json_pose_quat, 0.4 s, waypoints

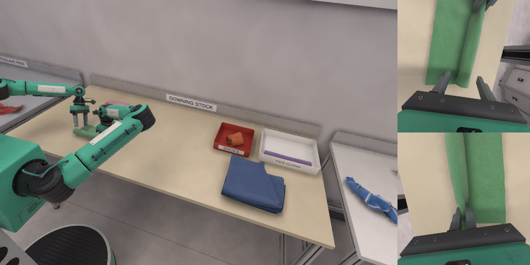R 564 -52 30, -13 25 -96, 99 -2 -14, 10. L 602 134 62, -46 -19 -87, -89 3 46, 64. Base. Camera -243 -822 901, 76 17 -62, 27 -96 7
{"right": {"position": [0.564, -0.052, 0.030], "rotation": [0.137, -0.715, -0.685, -0.038], "gripper": 0.010}, "left": {"position": [0.602, 0.134, 0.062], "rotation": [0.236, 0.689, -0.678, -0.103], "gripper": 0.064}, "base": [0.000, 0.000, 0.000]}

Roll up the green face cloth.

{"right": {"position": [0.568, -0.051, 0.031], "rotation": [0.203, -0.715, -0.669, 0.026], "gripper": 0.006}, "left": {"position": [0.605, 0.131, 0.066], "rotation": [0.170, 0.694, -0.699, -0.021], "gripper": 0.061}}
